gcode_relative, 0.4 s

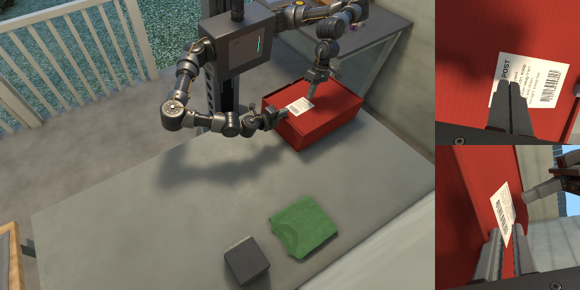R 527 -63 921, -1 98 -19, 0 19 98, 12. L 523 81 937, 17 -31 -94, 0 -95 31, 0. Base. Camera 1047 -691 1777, -51 27 -82, 52 85 -5

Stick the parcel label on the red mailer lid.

T1 G91 G1 X-1.1 Y-28.2 Z26.1 A-0.8 B0.2 C-1.8 S37.4
T2 G91 G1 X-3.9 Y42.4 Z41.0 A-2.3 B-1.6 C1.1 S62.2
